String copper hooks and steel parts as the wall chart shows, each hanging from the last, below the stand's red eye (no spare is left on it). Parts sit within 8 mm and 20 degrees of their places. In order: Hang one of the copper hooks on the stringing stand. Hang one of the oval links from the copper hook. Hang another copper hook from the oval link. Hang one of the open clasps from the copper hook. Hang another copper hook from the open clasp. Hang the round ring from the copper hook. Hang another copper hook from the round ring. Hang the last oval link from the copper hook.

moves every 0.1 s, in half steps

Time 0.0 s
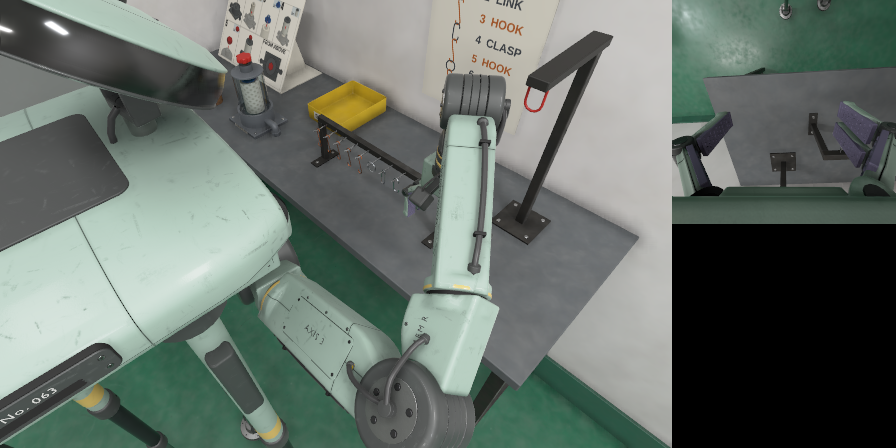C548 R538631362500600500438500578120e514608284

hold
B497498500
B489493500
B477486500
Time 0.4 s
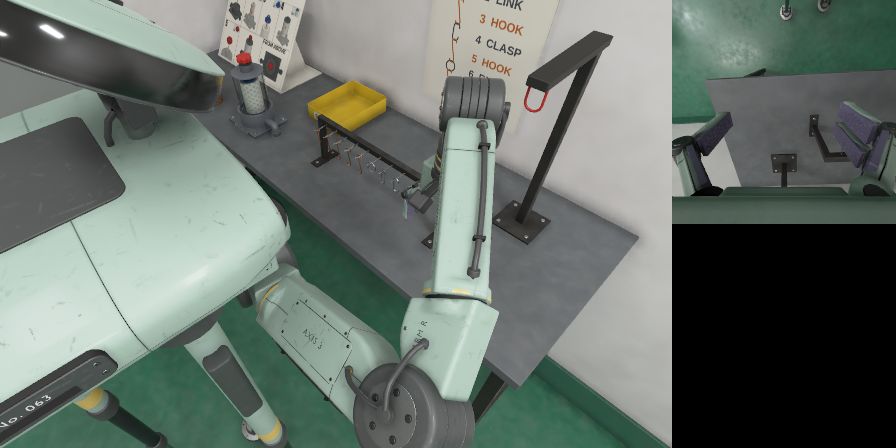C548 R537632360500600500438500578120e513608282

B466479500
B457474500
B450470501
B445467501
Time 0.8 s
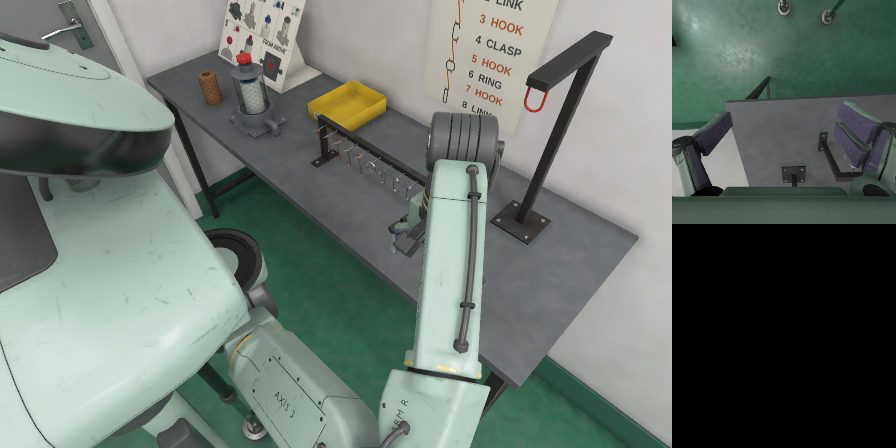C548 R529631339500600500438500578120e506608263

B445466500
B445466500
B449469500
B455473500
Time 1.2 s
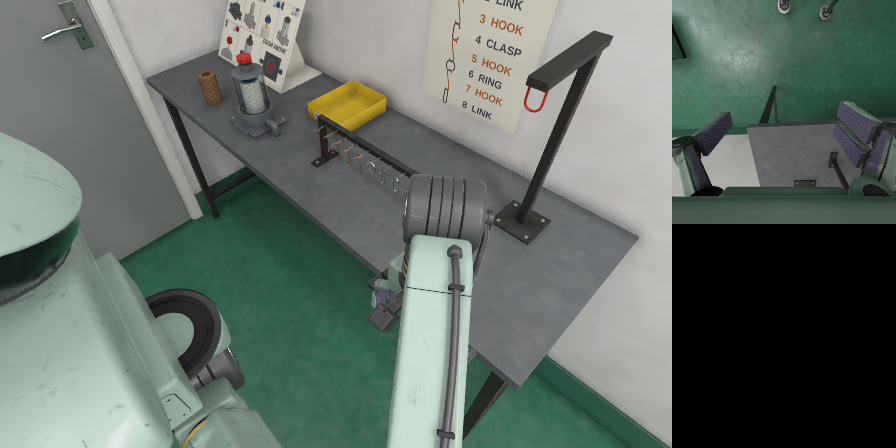C548 R520631314500600500438500578120e497608238

B463478500
B473484501
B485490501
hold
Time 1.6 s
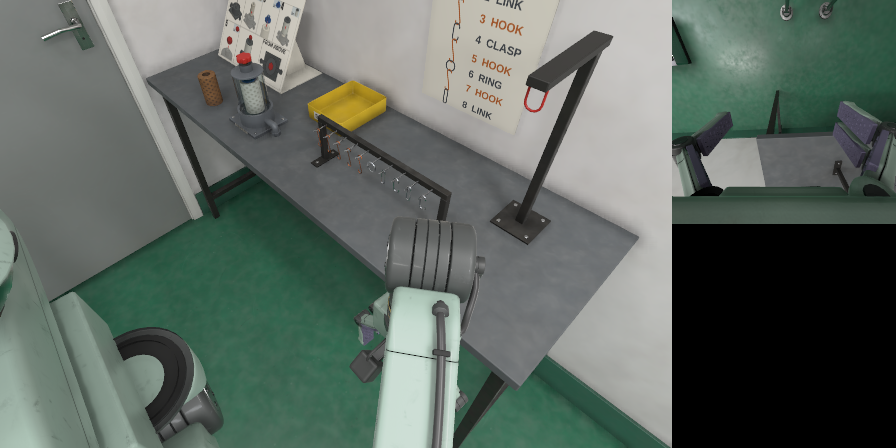C548 R516631303500600500437500578120e492608225

hold
hold
hold
hold
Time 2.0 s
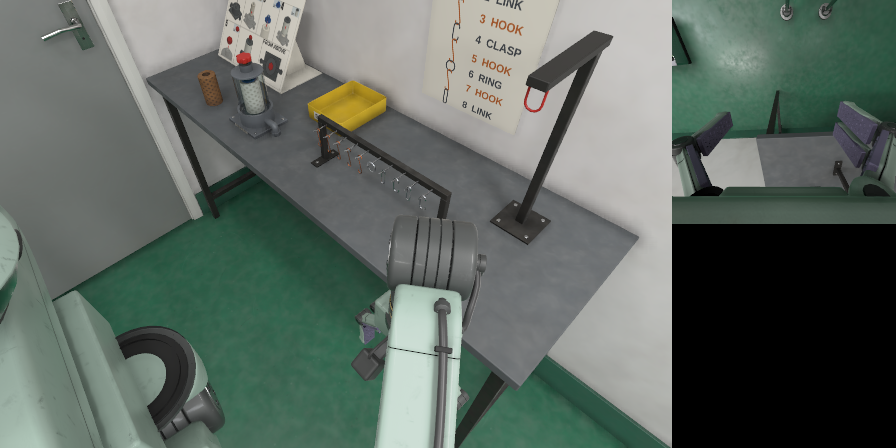C548 R516631304500600500437500578120e493608225

hold
hold
E500495
E500476
E500451
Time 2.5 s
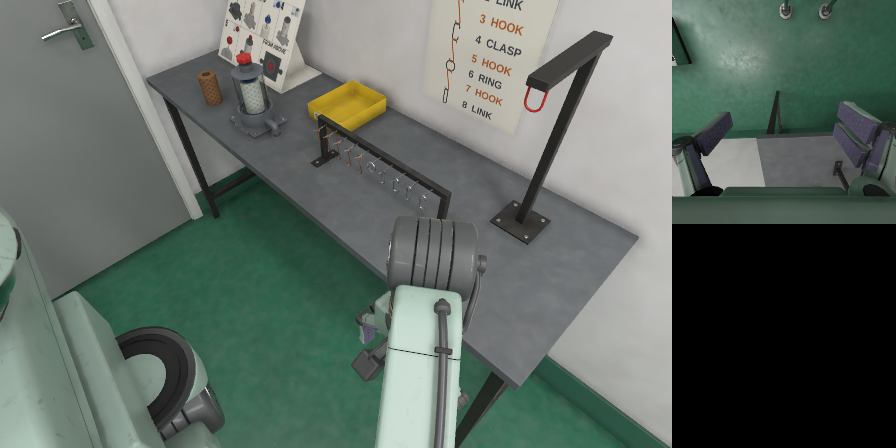C548 R516631304500600500437500578120e492608225

E500434
E500438
hold
hold
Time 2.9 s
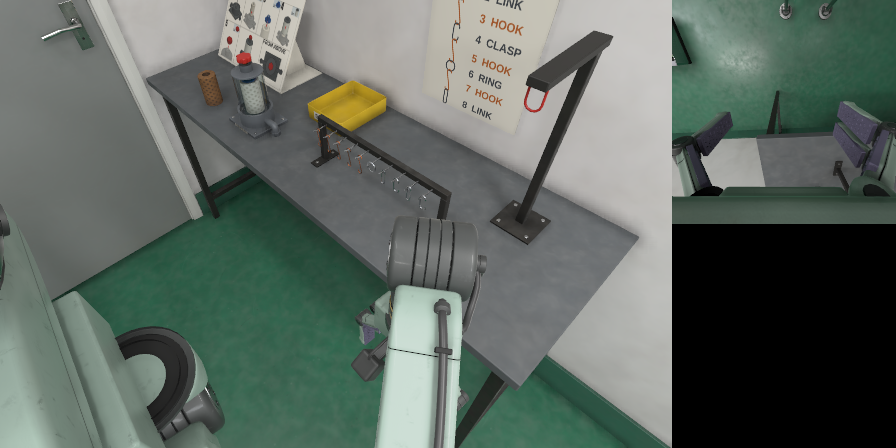C548 R516631304500600500437500578120e492608225

hold
hold
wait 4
R504504502499498499500
R511510506499492496500
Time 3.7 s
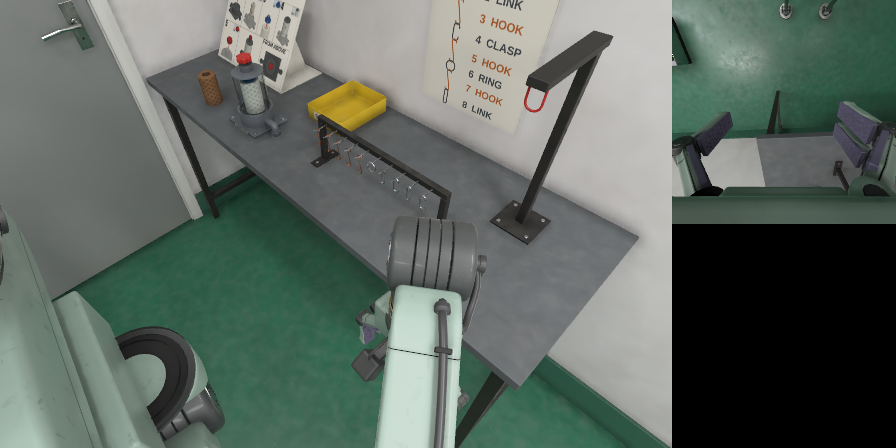C548 R516631304500600500437500578120e493608225

R520516514496486493500
R529522520493480490500
R537530526491474484500
R543536534488466481500
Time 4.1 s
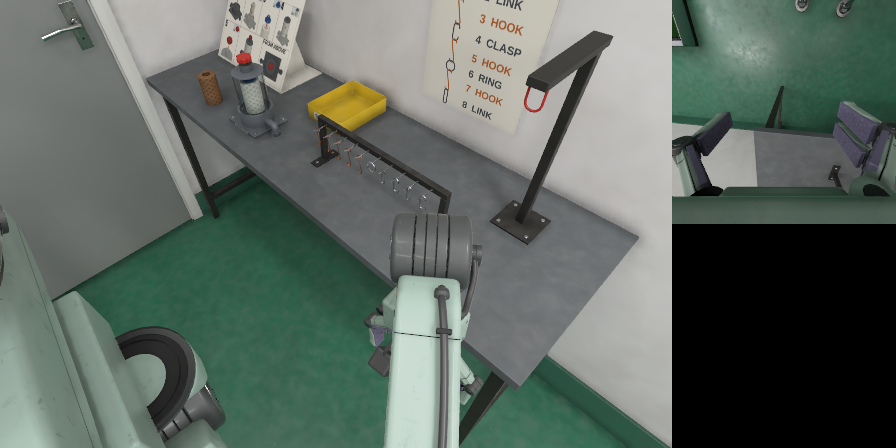C548 R521635307506600497429507570120e498610229

R549540542486460478500
R552542552484452474500
R555544561482446471500
R553542571478442469500e548514556
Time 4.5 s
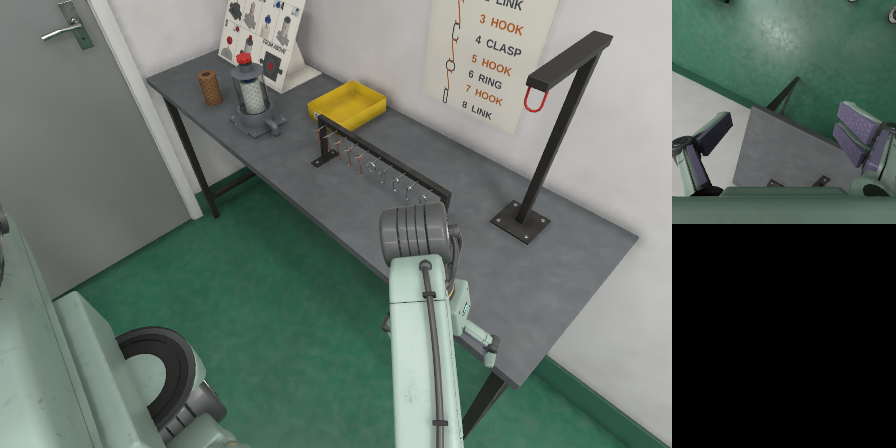C548 R533645318527596490412529539120e507612238

R551542583475434466500e552522567
R544536594472430463500e550526568
R537534607470424460500e547522576
R523528616468424459500e542520580
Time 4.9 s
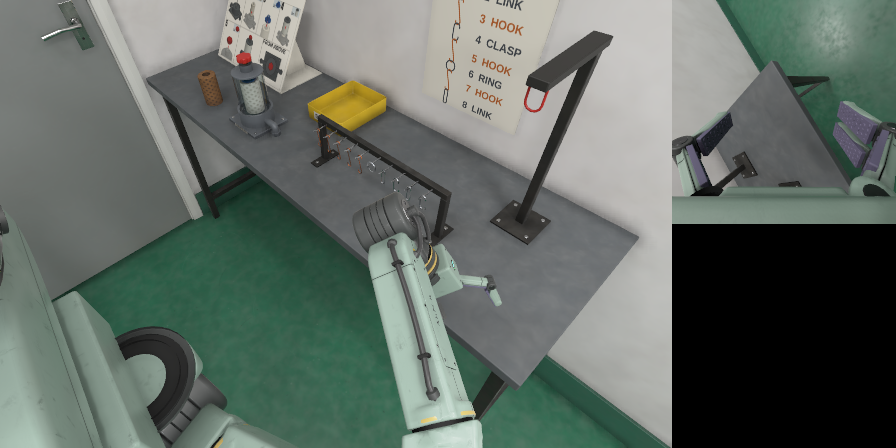C548 R542652334551585491414551493120e518616253

R509522627467420454500e539526586
R490516633466420453500e535528593
R471510636464420451500e529526592
R453504636466422447500e523528592
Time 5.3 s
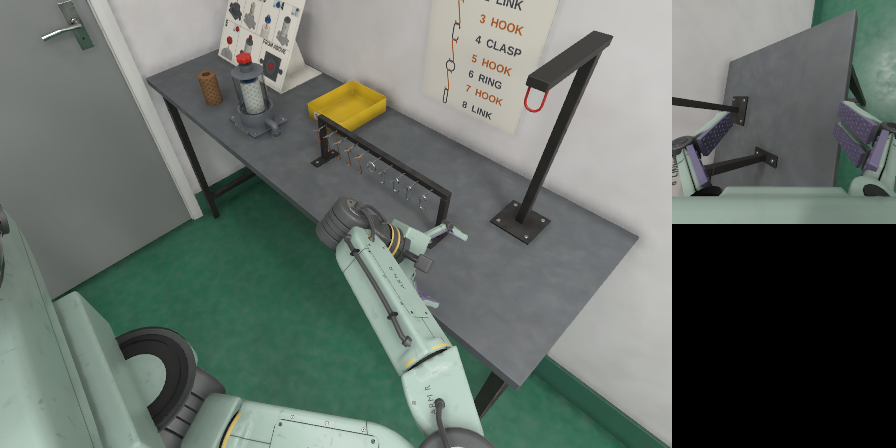C548 R542657364578561511460563433120e525621272

R435500634468424446500e518530592
R418496627470430446500e512524591
R403494619473432446500e505522590
R394492606478436445500e501522579
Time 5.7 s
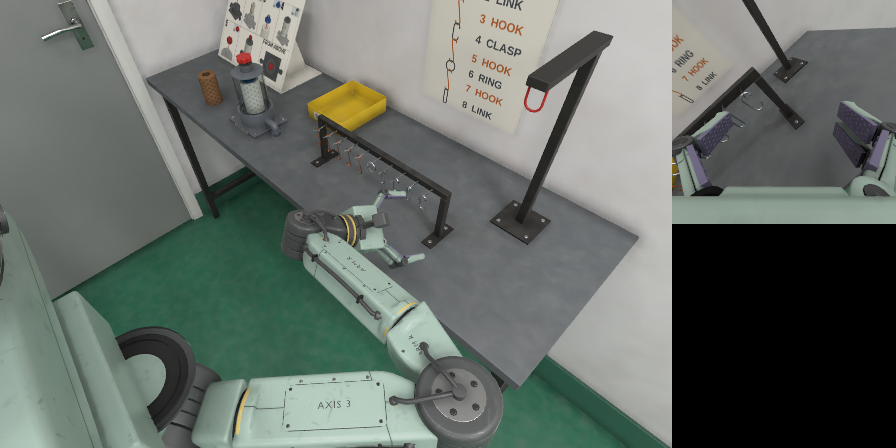C548 R527656391583536542523548415120e528626292

R387490590482442447500e497524575
R385490576486448451500e493522570
R386490562490454456500e492518563
R398492545494462460500e493516552
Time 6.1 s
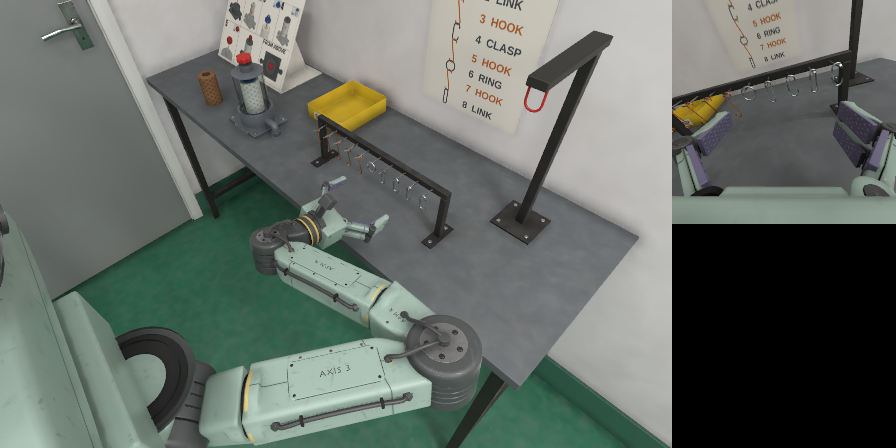C548 R506655406573517566562525425120e527631307

R406490536495466464500e492512545
R422492524497474470500e494512535
R440494517498480477500e494508527
R456496510499486484500e496504520
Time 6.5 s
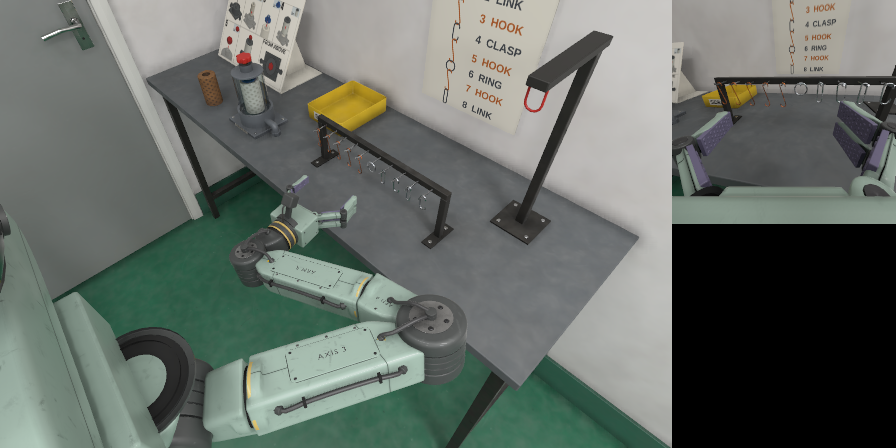C548 R487653413558502581581503442120e526633315

R476498506500492492500e498504510
Re498502504
hold
hold
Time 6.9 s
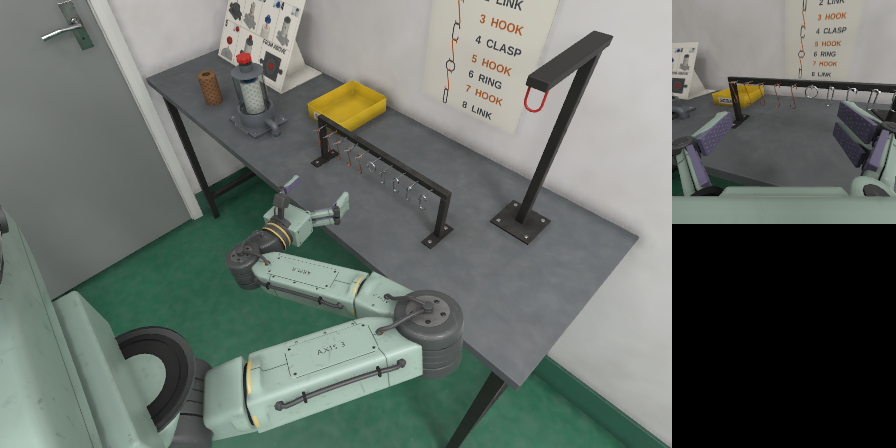C548 R483653414555500583583500445120e525633317

hold
hold
R508502509500504500460
R515504519500508500460
R517506522500510500460
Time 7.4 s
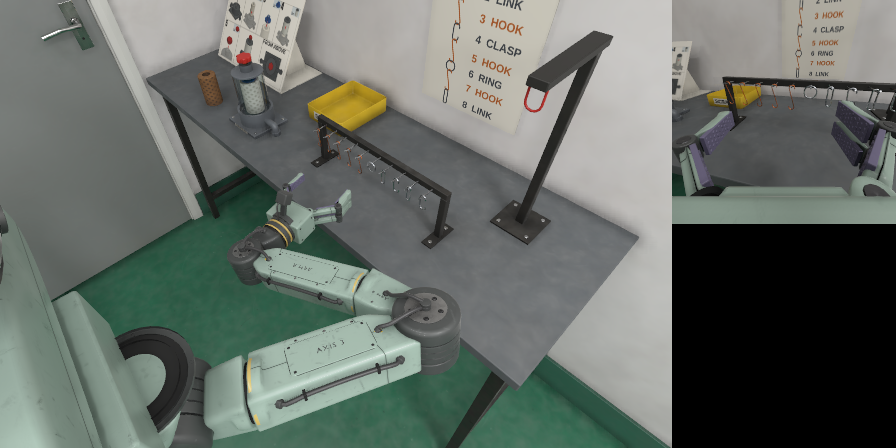C548 R485653416558500582582500442117e525634319

R516506521500510500460
R516504521500510500460
R514504522500510500460
R517504522500510500460
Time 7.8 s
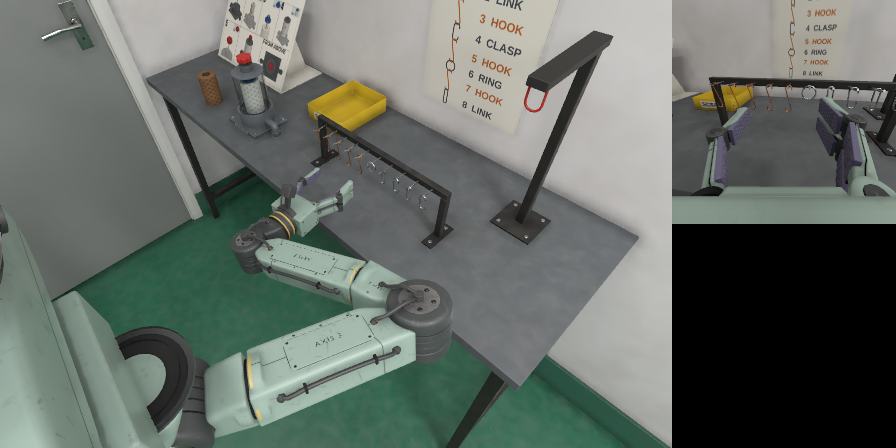C548 R489654421564500577577500436080e523636323

R517504519500510500460
R516504521500510500460
R516506524500510500460
R517506522500510500500
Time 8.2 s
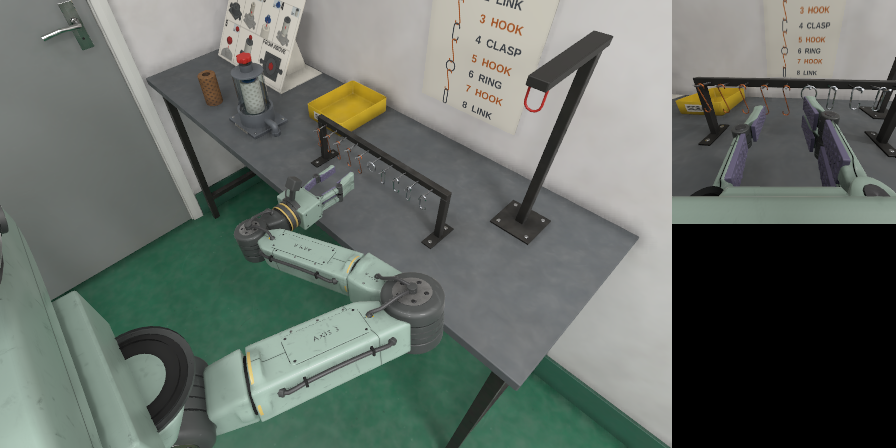C548 R493655426570500572572500430043e521638328

R517504522500510500500
R517504522500510500500
R516504521500510500500
hold
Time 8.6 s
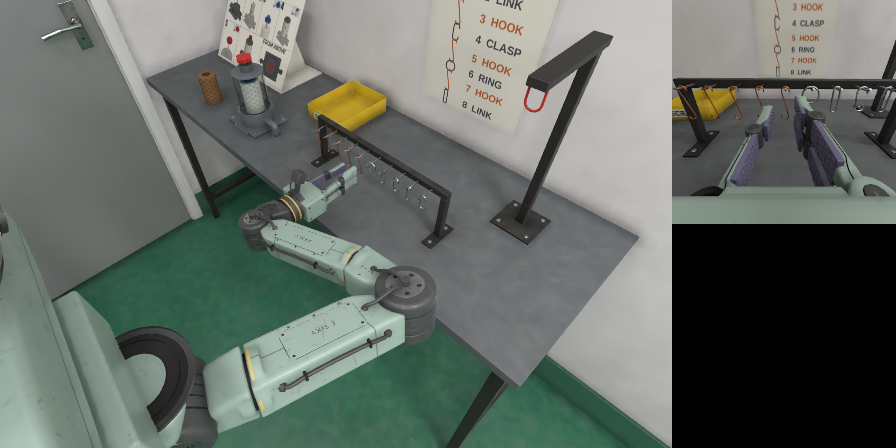C548 R496656430574500567567500426026e519639332

R503502503
R500500500
hold
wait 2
R505508503492500494500
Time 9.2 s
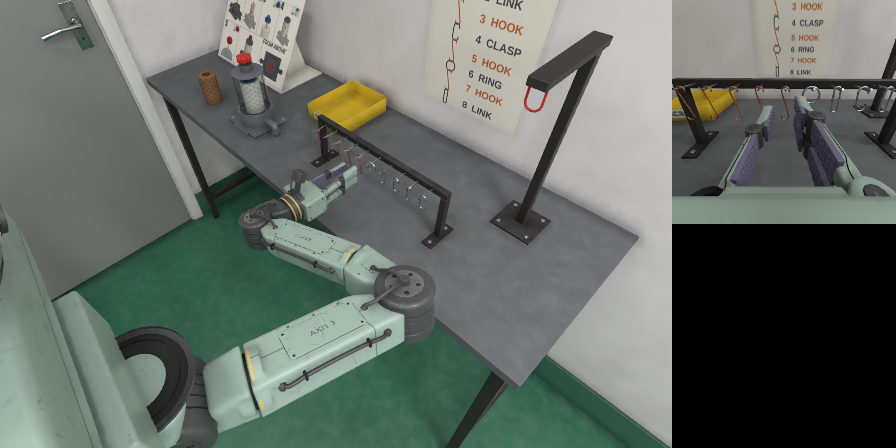C548 R496656430575500567567500425026e519639333

R510516505485500486500
R511520506482500483500
R511520506480500483500
R511520506480500483500
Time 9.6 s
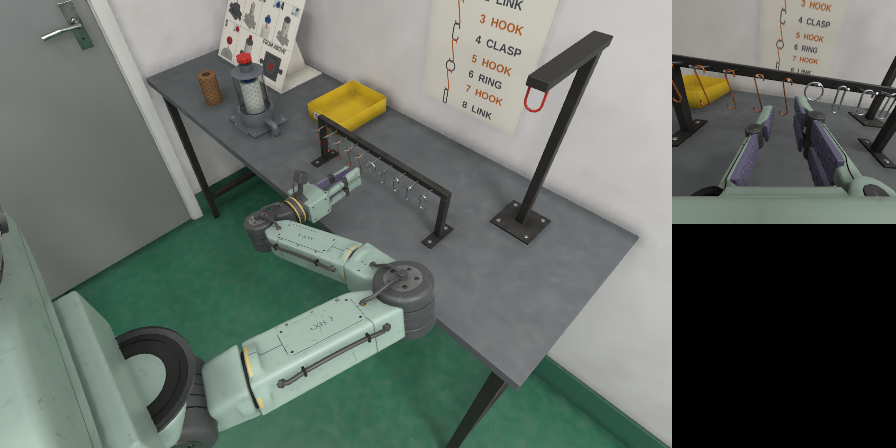C548 R498660431575500566566484426026e519637333

R511520506482500483500
R511514509489500491500
R509506510495500497500
R511500512
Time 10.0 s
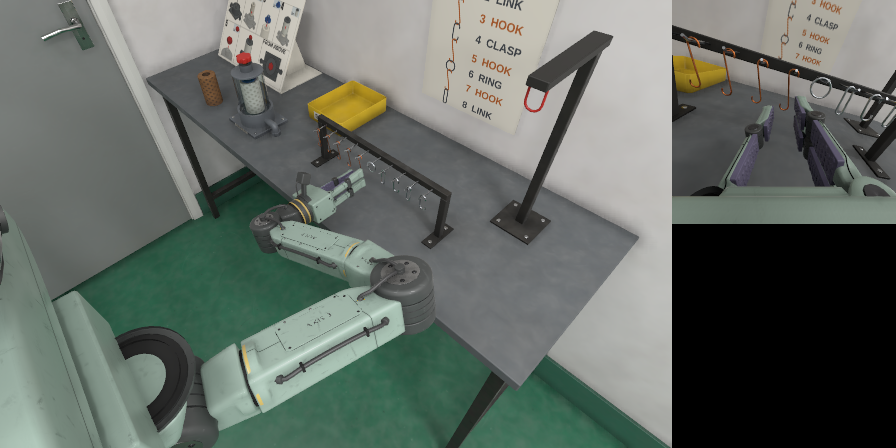C548 R501663433575500566564472428026e518635334

R514498512
R514500512
R511500509
R507500507
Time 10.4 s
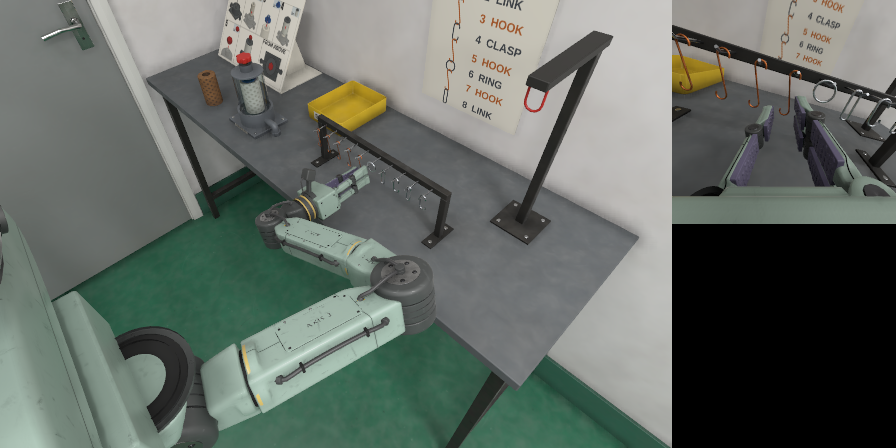C548 R503663435575500566564472428026e518634334

hold
R500500500
hold
R501500499500500500484
hold
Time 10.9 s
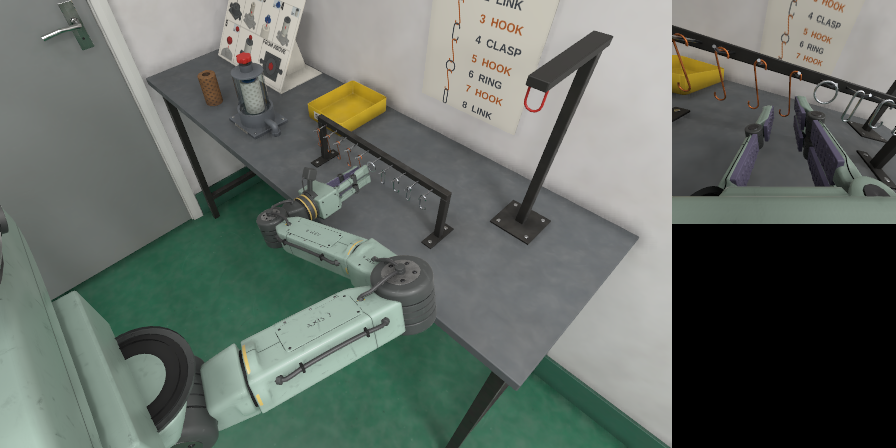C548 R504663436575500566564472428026e518634334

R500500500
hold
hold
hold
hold
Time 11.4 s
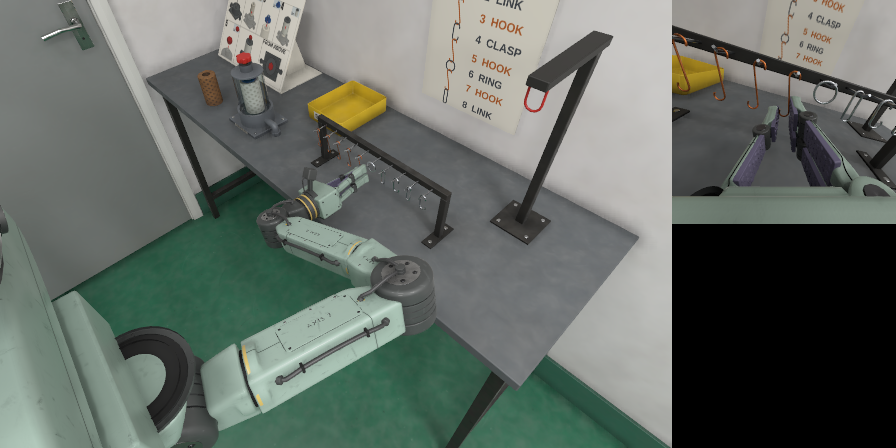C548 R504663436575500566564472428012e519634334

hold
R500498500
R500494500
R500492500
R499492499
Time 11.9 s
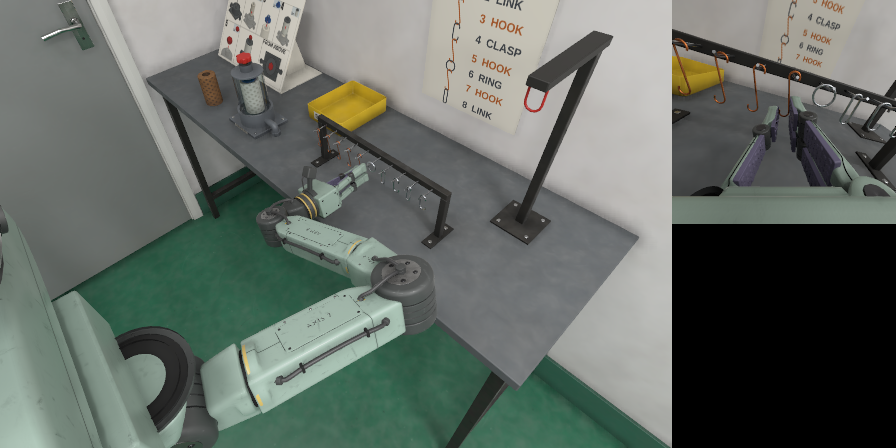C548 R504661436575500567564472428012e519634334

R492496494
R482498486
R478500482
R478500482
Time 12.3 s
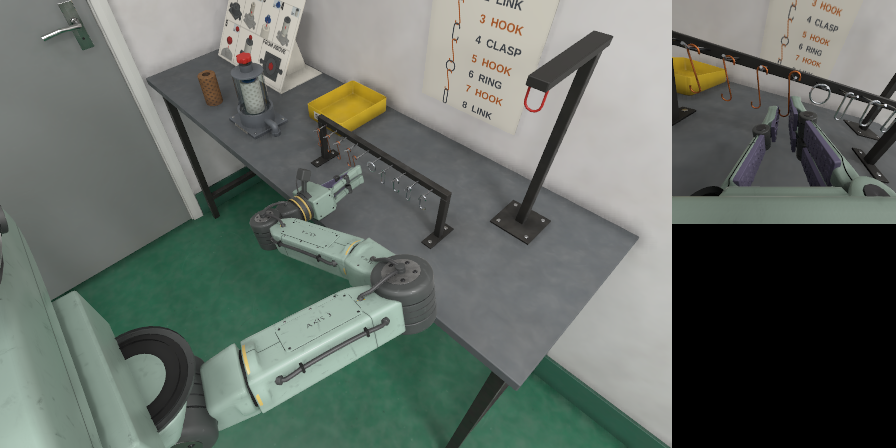C548 R501661433575500567564472428012e518634334

R478500482
R480496480
R496472474500496500500e513474475
R513444464500490500500e524450443
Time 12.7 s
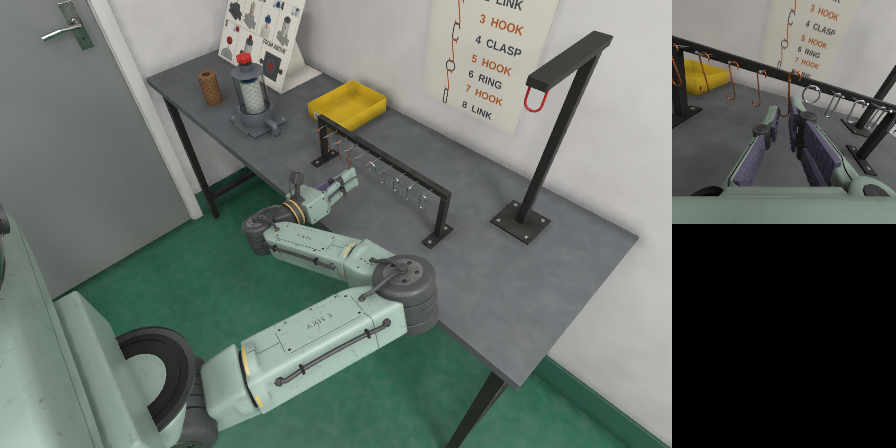C548 R498657428573500568566472430012e519632333

R522430459500488500500
R525428459501488499500
R538434455501490499500
R552440450500492500500
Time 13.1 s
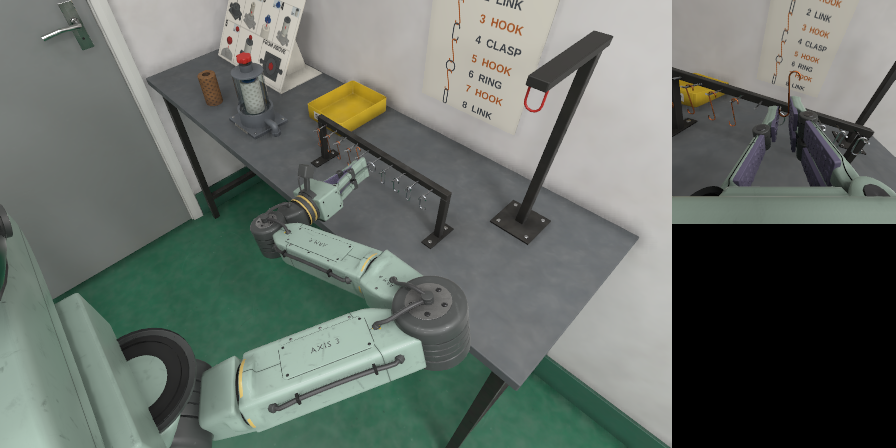C548 R503645420568500573570472435012e525621315

R559442449500494500500
R556442452500494500500
R557440449500492500500
R557438446500492500500
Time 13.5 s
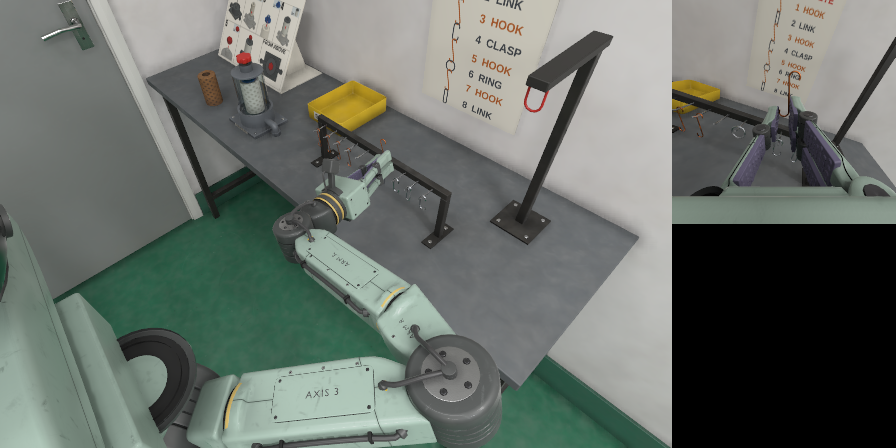C548 R516631408564501577574472439012e526612290

R558440445501492499500
R560440447501492499500
R558440448500492500500
R557440449500494500500e457470399
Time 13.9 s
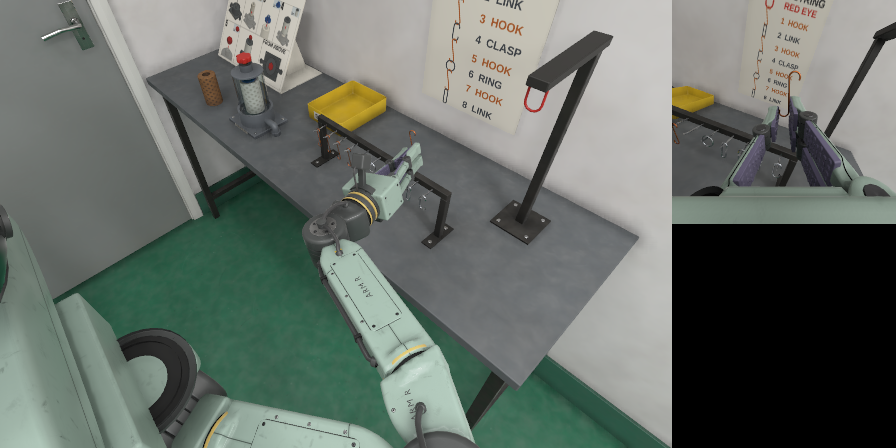C548 R527620398560500580577472443012e519607264

R560440447500494500500
R561442445500492500500
R558446445500492500500
R560442444501492499500
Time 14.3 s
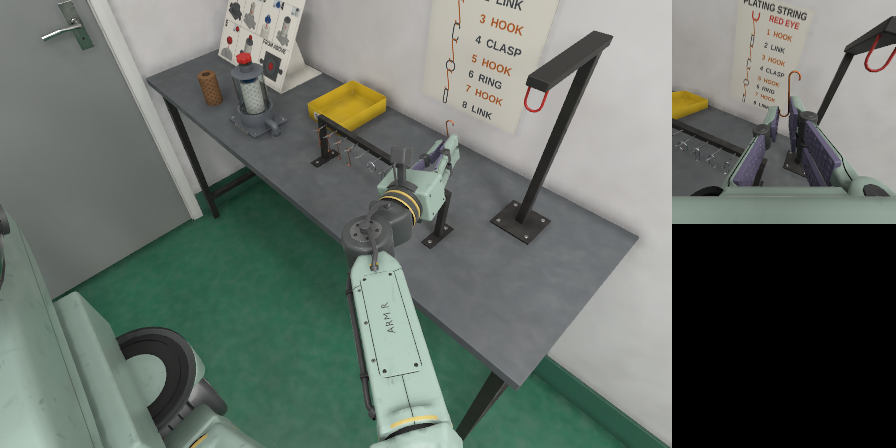C548 R541606385555501583580472447012e508601245

R555442445501492499500
R551446449500494500500
R530466468500496500500
R512488489
